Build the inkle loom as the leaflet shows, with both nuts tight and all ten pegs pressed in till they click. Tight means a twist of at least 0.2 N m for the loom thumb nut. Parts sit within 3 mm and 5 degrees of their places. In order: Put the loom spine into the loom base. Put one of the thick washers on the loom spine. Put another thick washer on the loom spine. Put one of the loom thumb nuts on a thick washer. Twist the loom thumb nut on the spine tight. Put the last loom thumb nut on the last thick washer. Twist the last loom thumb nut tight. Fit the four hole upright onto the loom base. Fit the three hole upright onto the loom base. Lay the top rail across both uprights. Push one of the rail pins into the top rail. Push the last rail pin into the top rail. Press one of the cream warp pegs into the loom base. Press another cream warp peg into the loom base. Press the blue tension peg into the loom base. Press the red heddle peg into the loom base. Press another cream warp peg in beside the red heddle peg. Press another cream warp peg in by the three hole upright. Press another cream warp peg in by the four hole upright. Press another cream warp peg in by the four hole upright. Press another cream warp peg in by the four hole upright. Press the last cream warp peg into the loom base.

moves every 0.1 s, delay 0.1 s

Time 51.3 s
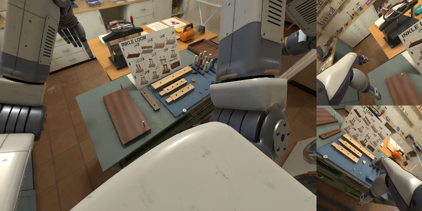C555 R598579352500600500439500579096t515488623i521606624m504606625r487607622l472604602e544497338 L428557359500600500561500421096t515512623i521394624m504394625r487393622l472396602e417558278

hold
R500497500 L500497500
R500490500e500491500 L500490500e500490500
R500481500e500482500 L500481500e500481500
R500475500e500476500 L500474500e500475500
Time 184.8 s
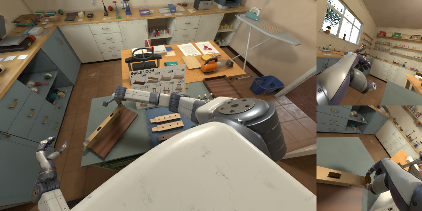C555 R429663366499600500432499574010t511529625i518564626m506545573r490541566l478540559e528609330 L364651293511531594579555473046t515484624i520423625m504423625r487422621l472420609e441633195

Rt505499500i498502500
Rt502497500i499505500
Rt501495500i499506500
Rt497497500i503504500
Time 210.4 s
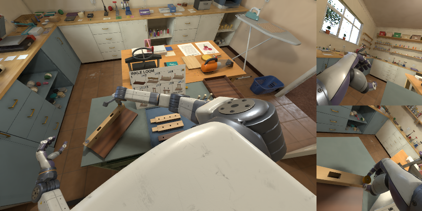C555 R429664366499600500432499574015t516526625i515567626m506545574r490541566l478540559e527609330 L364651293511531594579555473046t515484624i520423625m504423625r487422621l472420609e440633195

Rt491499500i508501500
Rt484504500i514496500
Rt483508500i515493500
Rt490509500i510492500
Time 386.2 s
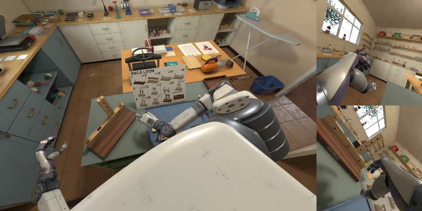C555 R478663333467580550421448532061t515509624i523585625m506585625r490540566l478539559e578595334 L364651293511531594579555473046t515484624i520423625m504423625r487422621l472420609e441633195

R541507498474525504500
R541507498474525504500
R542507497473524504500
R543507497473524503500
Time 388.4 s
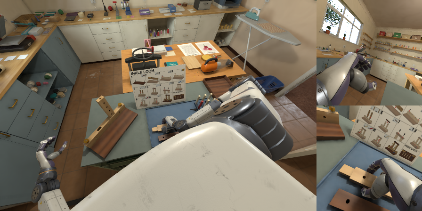C555 R514681328475597494478500598052t515513624i523581625m506581626r490540566l479539560e595585329 L364651293511531594579555473046t515484624i520423625m504423625r487422621l472420609e441633195

hold
hold
Rt500505500i500495500m500495500
hold
Rt500505500i500495500m500495500
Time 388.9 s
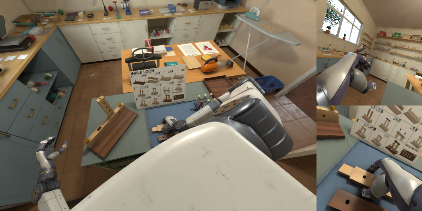C555 R514681328475597494478500598049t515514624i523579626m506579625r490540566l479539560e594586329 L364651293511531594579555473046t515484624i520423625m504423625r487422621l472420609e441633195

Rt500504500i500495500m500495500
Rt500504500i500495500m500495500
Rt500504500i500498500m500495500
Rt500505499i500497499m500498499
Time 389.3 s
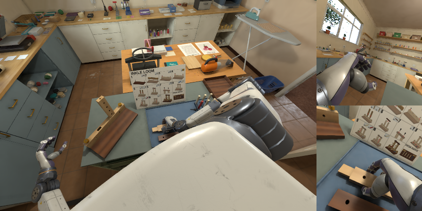C555 R514681328475597494478500598041t515518625i524574626m506574626r490540566l479539560e594586329 L364651293511531594579555473046t515484624i520423625m504423625r487422621l472420609e441633195

R500501499t501517496i499492498m500493497r500500497l500500498
Rt502528493i499486497m499487496
Rt503531491i498484496m499485495r500500497l501500497
Ri498483496m499484495r500500497l501501497
Rt503530491r500500497
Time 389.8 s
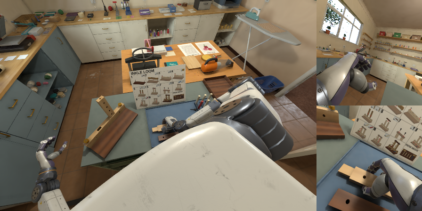C555 R514682328475597494478500598038t515520624i523573625m506574625r490540563l479539557e594586329 L364651293511531594579555473046t515484624i520423625m504423625r487422621l472420609e441633195

Rr500500497l500500498
Rr500500497l500500498
hold
R500499500t502523494i499487497m500488497r500501497l500501498
R500496500t502521495i499488498m500489497l500501498
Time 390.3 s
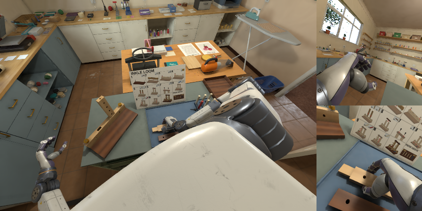C555 R514682328475597494478500598038t515520624i523573625m506574625r490540559l479540554e594586329 L364651293511531594579555473046t515484624i520423625m504423625r487422621l472420609e441633195

R499490500l500501498
R497483500501499500500r499501498l500501498
R493478499504497499500
R479474496511490498500
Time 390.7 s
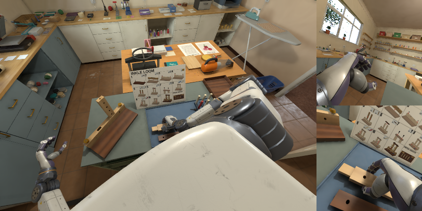C555 R513677328475597495477499597038t515520624i523573625m506574625r490541557l478542551e595584329 L364651293511531594579555473046t515484624i520423625m504423625r487422621l472420609e441633195

R465474493518483497500t502525494i499486497m500488496r500502499
R454476490523478497500t503528492i499485496m500486495e476524505
R451480490525476496500t503531491i499483496m500485495r500501500e471526506
R448482490526475496500e468526505
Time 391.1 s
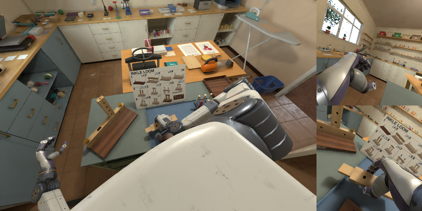C555 R502668326478597510459481589038t515520624i524573625m506573625r490543555l478542551e591589331 L364650293511531594579555473046t515484624i520423625m504423625r487422621l472420609e440633195

R449484490527475496500i498484496m499485495e467523505
R450485490527475497500
R450485491527474497500
R449485493526474496500
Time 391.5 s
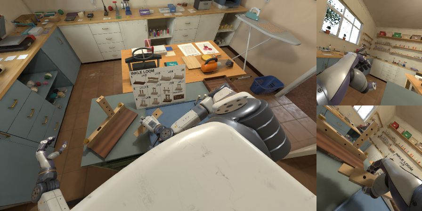C555 R481661323474589537431456557038t515520624i524572625m506573625r490543556l478542551e577598333 L364651293511531594579555473046t515484624i520423625m504423625r487422621l472420609e441633195

R448485494526475496500e464505511
R448485494526475497500e463501513
R450485495526475497500e464496514
R450484496526475496500e466492514
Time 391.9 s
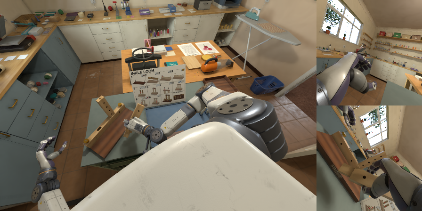C555 R457654321459571558415447505038t515519624i523572625m506573625r490543556l478542551e563601336 L364650293511531594579555473046t515484624i520423625m504423625r487422621l472420609e441633195

R451484496526475496500e466488515
R451484496526475496500e464485515
R451485496526474496500e462482515
R450485496526474496500e461478514
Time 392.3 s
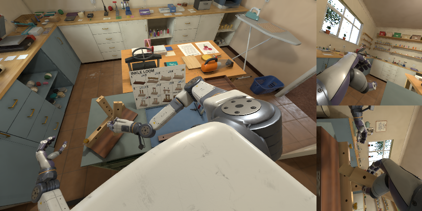C555 R437647319441551563419459458038t515519624i523572625m506573625r490543556l478542551e549597342 L364650293511531594579555473046t515484624i520423625m504423625r487422621l472420609e440633195

R450485496526475496500e459476512
R450484496525475497500e457474509
R452486496524476497500
R460494500519482497500
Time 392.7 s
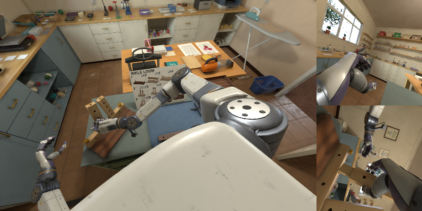C555 R416640317422532554439485422038t515519624i523572625m506573625r490543556l478542551e532588347 L364650293511531594579555473046t515484624i520423625m504423625r487422621l472420609e441633195

R471504502512488497500
R484510504505494499500
R492510504502498500500
R498507502
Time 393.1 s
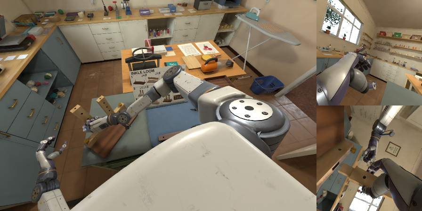C555 R405641318415526546452499412038t515519624i523572625m506573625r490543556l478542551e522585346 L364651293511531594579555473046t515484624i520423625m504423625r487422621l472420609e441633195

hold
hold
R500500500
R501503500500500501500
R502505499501500502500
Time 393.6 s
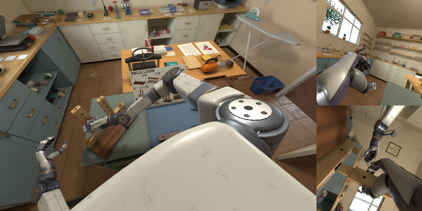C555 R404643318415526547452500412038t515519624i523572625m506573625r490543556l478542551e522586345 L364650293511531594579555473046t515484624i520423625m504423625r487422621l472420609e441633195

R503506499501500502500
R502506500
R500506500
R499505500
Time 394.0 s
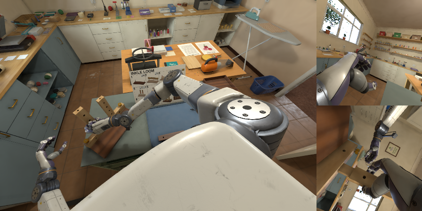C555 R405645318415524547452499412038t515519624i523572625m506573625r490543556l478542551e522589344 L364650293511531594579555473046t515484624i520423625m504423625r487422621l472420609e440633195

R500505500
R501505500
R501506500e497501499
R501506500
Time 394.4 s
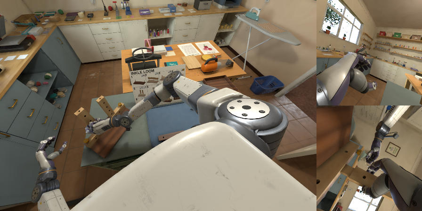C555 R405647318415524547452499412038t515519624i523572625m506573625r490543556l478542551e522590343 L364650293511531594579555473046t515484624i520423625m504423625r487422621l472420609e441633195

R500506500
R500506500
R500506500
R500506500
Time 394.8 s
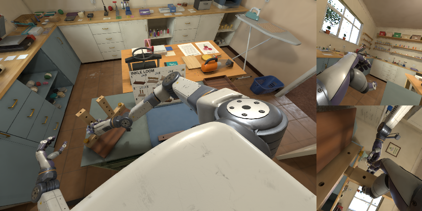C555 R405650318415524547452499412038t516519624i523572625m506573625r490543556l478542551e521591342 L364650293511531594579555473046t515484624i520423625m504423625r487422621l472420609e441633195

R500507500
R500506500
R500506500
R500506500
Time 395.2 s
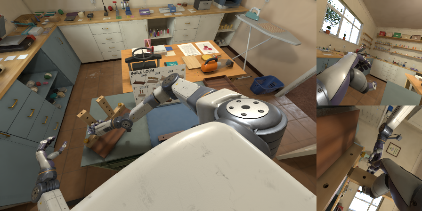C555 R405652318415524547452499412038t516519624i523572625m506573625r490543556l478542551e521592341 L364650293511531594579555473046t515484624i520423625m504423625r487422621l472420609e441633195

R500507500
R500506500
R500506500t501532490m500486496
hold
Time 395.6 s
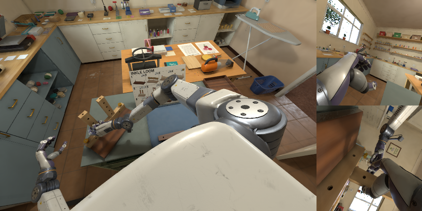C555 R405655318415523547452499412038t515520624i523572625m506573625r490543556l478542551e520593340 L364650293511531594579555473046t515484624i520423625m504423625r487422621l472420609e441633195

hold
hold
R500500500500500500500
hold
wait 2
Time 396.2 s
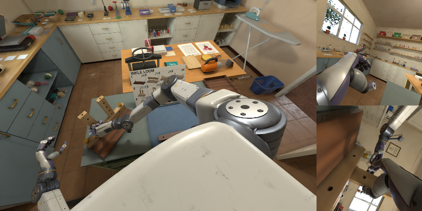C555 R405655318415523547452499412038t514520624i524573625m507573625r490543556l478542551e520594340 L364650293511531594579555473046t515484624i520423625m504423625r487422621l472420609e440633195

Rt503530492i499485497m499486496
Rt501515497i500493499m499493498
Rt500499500i500501500m501500500
Rt500498500i500502500m500502500
Rt500496500i500504500m500504500
Rt500489500i500511500m500512500r500499502l500499502
Rr500499504l500499503
Rt500494500i500507500m500506500r500497505l501497504
